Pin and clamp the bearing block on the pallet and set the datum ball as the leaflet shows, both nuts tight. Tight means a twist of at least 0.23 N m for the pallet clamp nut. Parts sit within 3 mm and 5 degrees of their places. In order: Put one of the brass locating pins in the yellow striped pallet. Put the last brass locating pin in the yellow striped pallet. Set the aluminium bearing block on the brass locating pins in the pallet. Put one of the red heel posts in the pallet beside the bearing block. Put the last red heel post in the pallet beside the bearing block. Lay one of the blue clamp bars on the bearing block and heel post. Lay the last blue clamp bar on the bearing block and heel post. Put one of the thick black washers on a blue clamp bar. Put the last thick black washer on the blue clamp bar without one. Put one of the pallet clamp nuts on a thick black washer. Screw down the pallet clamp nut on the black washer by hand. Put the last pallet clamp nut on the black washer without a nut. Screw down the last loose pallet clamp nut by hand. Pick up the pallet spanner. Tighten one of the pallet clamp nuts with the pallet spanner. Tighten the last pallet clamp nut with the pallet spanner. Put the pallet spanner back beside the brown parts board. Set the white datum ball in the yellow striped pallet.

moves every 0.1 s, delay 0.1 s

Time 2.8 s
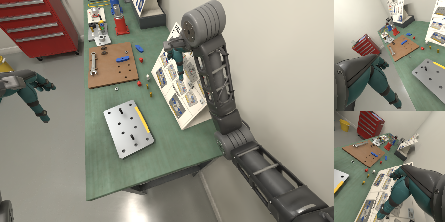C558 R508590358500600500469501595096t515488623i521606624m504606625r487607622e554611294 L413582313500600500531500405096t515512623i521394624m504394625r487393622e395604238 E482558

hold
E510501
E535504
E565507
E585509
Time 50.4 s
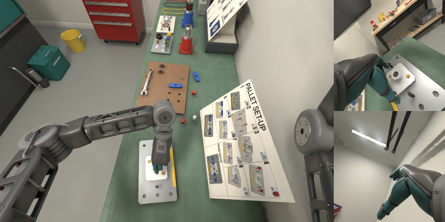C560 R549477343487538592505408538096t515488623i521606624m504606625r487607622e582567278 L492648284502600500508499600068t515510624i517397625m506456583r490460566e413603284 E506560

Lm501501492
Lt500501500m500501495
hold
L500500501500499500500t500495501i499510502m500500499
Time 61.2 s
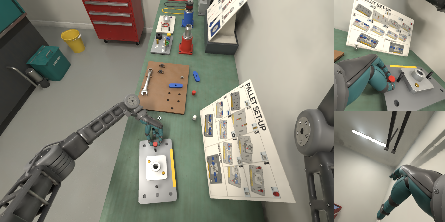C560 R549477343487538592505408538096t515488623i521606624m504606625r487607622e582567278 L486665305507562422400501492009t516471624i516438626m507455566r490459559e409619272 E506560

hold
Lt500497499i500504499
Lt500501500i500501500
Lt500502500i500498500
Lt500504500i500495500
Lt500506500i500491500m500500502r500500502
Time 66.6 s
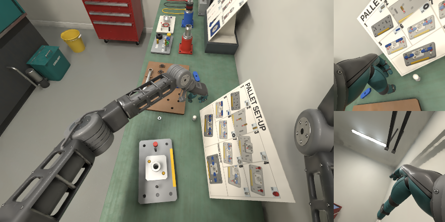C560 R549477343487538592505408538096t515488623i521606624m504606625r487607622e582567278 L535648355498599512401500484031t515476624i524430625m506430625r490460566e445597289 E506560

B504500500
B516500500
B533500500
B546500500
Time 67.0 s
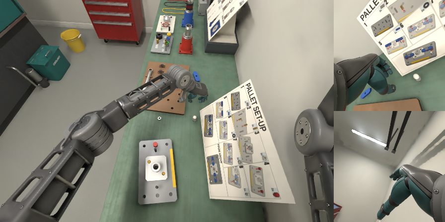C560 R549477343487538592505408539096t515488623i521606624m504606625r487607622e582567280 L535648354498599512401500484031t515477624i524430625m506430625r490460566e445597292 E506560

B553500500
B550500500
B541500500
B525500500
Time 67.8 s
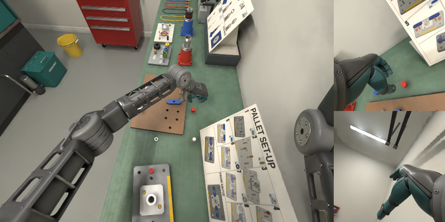C560 R549477343487538592505408539096t515488623i521606624m504606625r487607622e582567278 L535648354498599512401500484032t515477624i524430625m506430625r490460566e445597289 E506560

hold
hold
hold
hold
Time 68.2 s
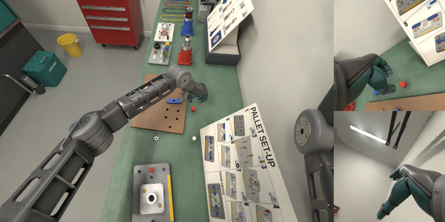C560 R549477343487538592505408538096t515488623i521606624m504606625r487607622e582567278 L535648354498599512401500484032t515477624i524430625m506430625r490460566e444597289 E506560

L500510498t500502500i500498500m500497500
L500521495
L500529494
L500529496
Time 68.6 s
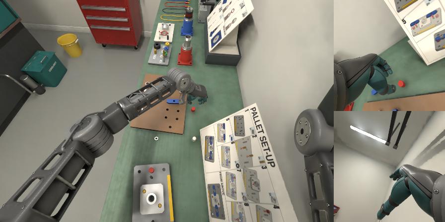C560 R549477343487538592505408538096t515488623i521606624m504606625r487607622e582567278 L535654353498599512401500484035t515478624i524428625m506428625r490460566e445601288 E506560

L500527499
L500522501
L500516502
L500510502
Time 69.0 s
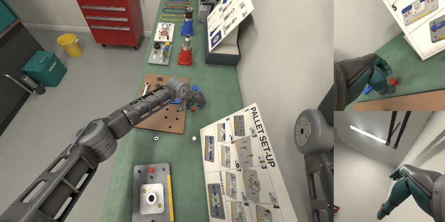C560 R549477343487538592505408538096t515488623i521606624m504606625r487607622e582567278 L535664353498599512401500484036t515478624i524428625m506427625r490460566e447604286 E506560

L500505501
hold
hold
hold
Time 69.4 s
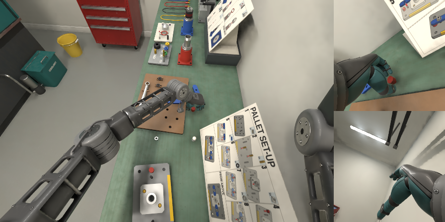C560 R549477343487538592505408538096t515488623i521606624m504606625r487607622e582567278 L535666353498599512401500484036t515478624i524428625m506427625r490460566e448605285 E506560

Lt500495500i500505500m500504500
hold
Lt500495500i500505500m500504500
Lt500496500i500505500m500504500
Lt500496500i500505500m500504500
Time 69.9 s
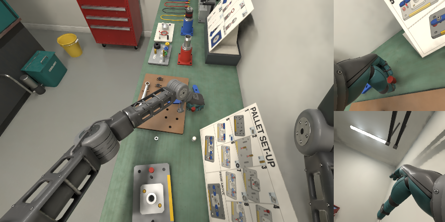C560 R549477343487538592505408538096t515488623i521606624m504606625r487607622e582567278 L535666353498599512401500484024t515472624i524434625m506432625r490460566e448605285 E506560

Lt500496500i500505500m500504500
Lt500496500i500505500m500504500
Lt500496500i500503500m500504500
Lt500501500i500499500m500504500
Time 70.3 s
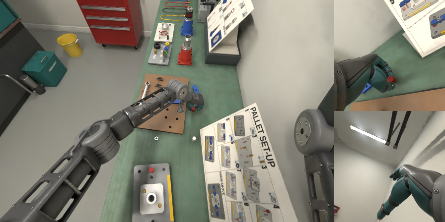C560 R549477343487538592505408538096t515488623i521606624m504606625r487607622e582567278 L535666353498599512401500484017t515470625i524438626m506437625r490460566e448605285 E506560

Lt500499499i500502499m500499500
Lt500494498i499504499m500501499
Lt501492498i499505499r500500497
Lm500503499
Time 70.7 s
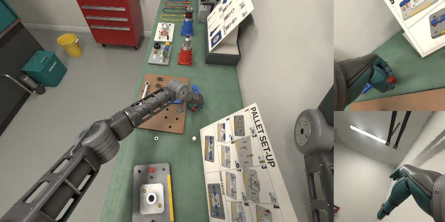C560 R549477343487538592505408538096t515488623i521606624m504606625r487607622e582567278 L535666353498599512401500484016t515469624i524439626m506437625r490460565e448605285 E506560

Lr500500497
Lr500500497
hold
Lt501493499r500500497
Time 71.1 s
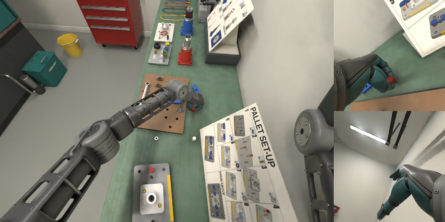C560 R549477343487538592505408538096t515488623i521606624m504606625r487607622e582567278 L535666353498599512401500484016t515469624i524439626m506438625r490460561e448605285 E506560

L500499500r500499498
L500497500r500499498
L500493500t501492498i499505499
L500489501r500499498
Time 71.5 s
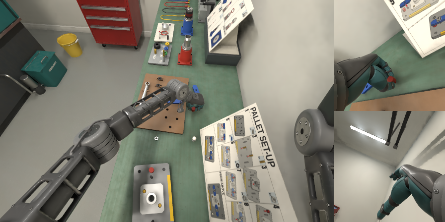C560 R549477343487538592505408538096t515488623i521606624m504606625r487607622e582567278 L535665353498599512401500484015t515469625i524439626m506438625r490459558e447604286 E506560

L499485500m500503499
L498482498r500499499
L493477493500499500500
L486474487500498500500t501492498i499506498r500499499e467495505
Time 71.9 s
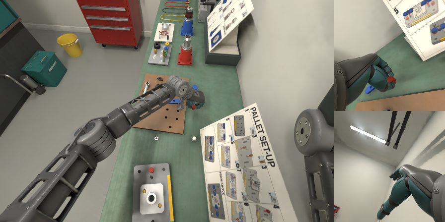C560 R549477343487538592505408538096t515488623i521606624m504606625r487607622e581567278 L534657352498599512401500483015t515469624i524439626m506438625r490458557e443603287 E506560

L478474478499497500500e456496503
L472476472499496500500e451499499
L469482467499496500500e449502494
L466491464499496500500e450503490
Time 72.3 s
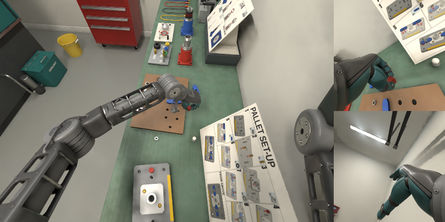C560 R549477343487538592505408538096t515488623i521606624m504606625r487607622e582567278 L523647341498599512402501478015t515469624i524439626m506438625r490457556e423602287 E506560

L465497463499495500500
L465499463499495500500
L465500463499495500500
L465498464500496500500
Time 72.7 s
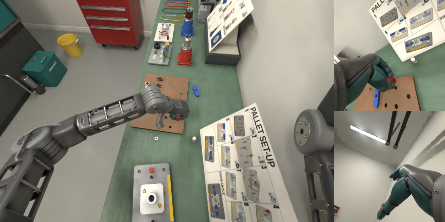C560 R549477343487538592505408538096t515488623i521606624m504606625r487607622e582567278 L509647326497599511404501471015t515469625i524439626m506438625r490457556e404604280 E506560

L466496466500496500500
L470494469499496500500
L478495478499497500500
L490498490
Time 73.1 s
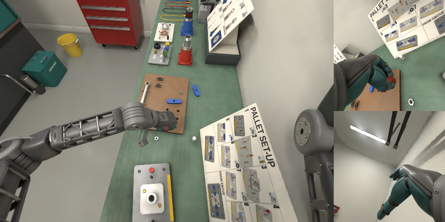C560 R549477343487538592505408538096t515488623i521606624m504606625r487607622e582567278 L496645313497599511406501466015t515469625i524439626m506438625r490457556e390603272 E506560

hold
L501500500
hold
B497500500
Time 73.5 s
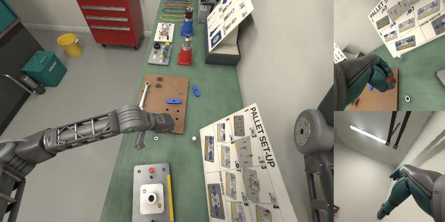C560 R549477343487538592505408538096t515488623i521606624m504606625r487607622e582567278 L496645312497599511406501466015t515469625i524439626m506438625r490457556e389603272 E506560

B490500500
B480500500
B469500500
B458500501
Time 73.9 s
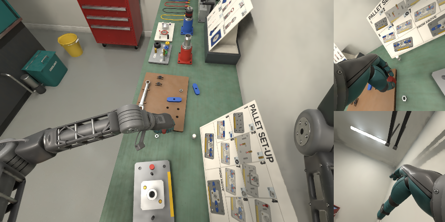C560 R549477343487537592505408538096t515488623i521606624m504606625r487607622e582567277 L496645313497599511406501466015t515469625i524439626m506438625r490457556e389603272 E506560

B449500501
B442500501
B437500500
B433500500
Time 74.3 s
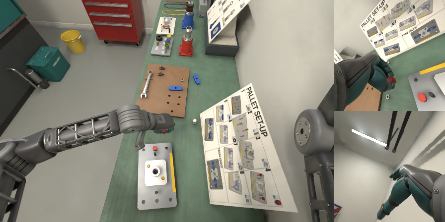C560 R549477343487538592505408538096t515488623i521606624m504606625r487607622e582567278 L496645312497599511406501466015t515469625i524439626m506438625r490457556e389603272 E506560

B430500501
B430500501
B431501501
B435501500
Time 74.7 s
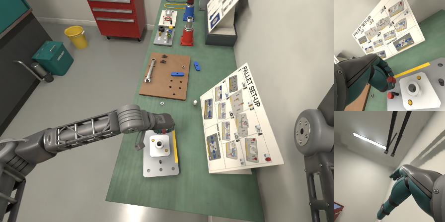C560 R549477343487538592505408538096t515488623i521606624m504606625r487607622e582567278 L496645312497599511406501466015t515469625i524439626m506438625r490457556e389603272 E506560

B440500500
B446500500
B454500501
B463500501
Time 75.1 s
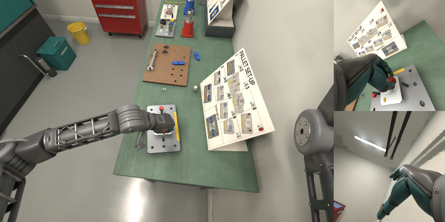C560 R549477343487538592505408539096t515488623i521606624m504606625r487607622e582567278 L496645312497599511406501466015t515469625i524439626m506438625r490457556e389603272 E506560

B473500501
B484500500
hold
hold
